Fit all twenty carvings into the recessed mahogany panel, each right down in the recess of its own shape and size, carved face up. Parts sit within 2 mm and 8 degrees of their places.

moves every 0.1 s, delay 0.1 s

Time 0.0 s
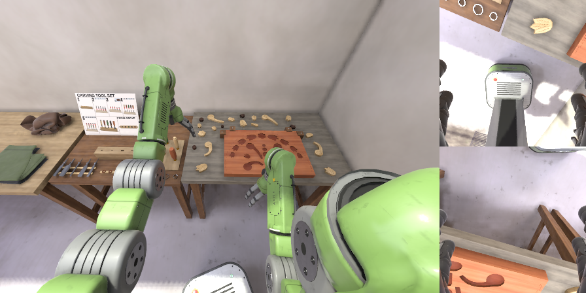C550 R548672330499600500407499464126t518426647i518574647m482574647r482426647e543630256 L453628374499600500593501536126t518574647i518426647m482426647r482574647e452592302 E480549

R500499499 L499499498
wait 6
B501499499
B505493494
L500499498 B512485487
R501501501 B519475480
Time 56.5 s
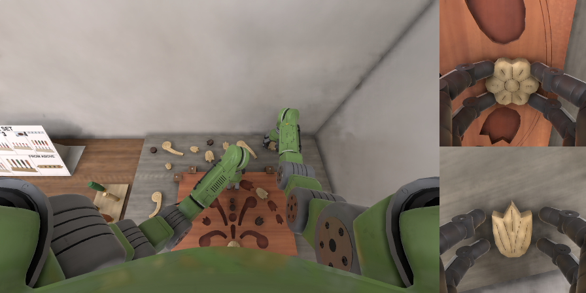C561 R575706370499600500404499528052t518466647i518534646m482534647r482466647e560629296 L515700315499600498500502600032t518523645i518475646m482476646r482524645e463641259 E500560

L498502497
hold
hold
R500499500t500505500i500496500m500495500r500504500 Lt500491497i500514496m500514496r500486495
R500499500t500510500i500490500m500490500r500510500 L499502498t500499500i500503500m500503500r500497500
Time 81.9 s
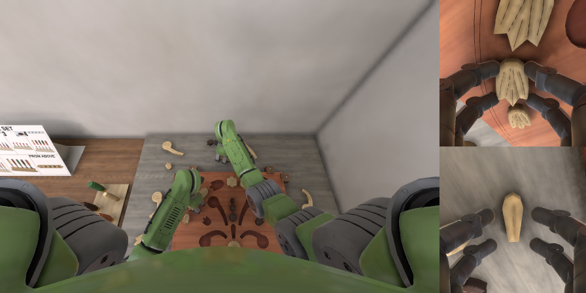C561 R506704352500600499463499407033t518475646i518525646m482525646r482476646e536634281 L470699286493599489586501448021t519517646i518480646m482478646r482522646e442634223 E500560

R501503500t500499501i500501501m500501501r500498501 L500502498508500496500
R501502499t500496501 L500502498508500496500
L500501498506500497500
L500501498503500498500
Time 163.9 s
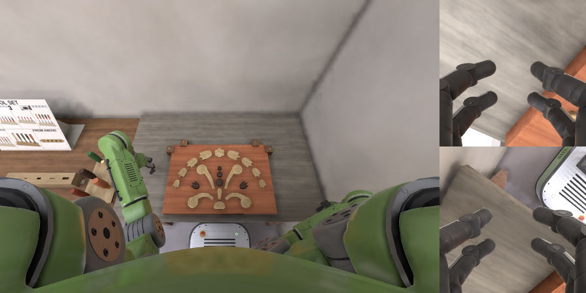C561 R604688274499600499422498438039t518473647i518528647m482527647r482473647e536637240 L412685320498600500584502554033t518525647i518475646m482476647r482524647e448632253 E500560

hold
hold
hold
hold
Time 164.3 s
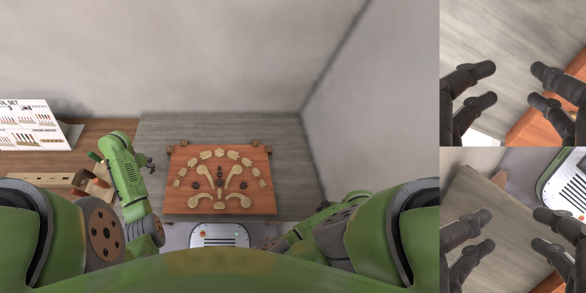C561 R604688274499600499422498438039t518473647i518528647m482527647r482473647e536637240 L412685320498600500584502554033t518525647i518475646m482476647r482524647e448632253 E500560

done
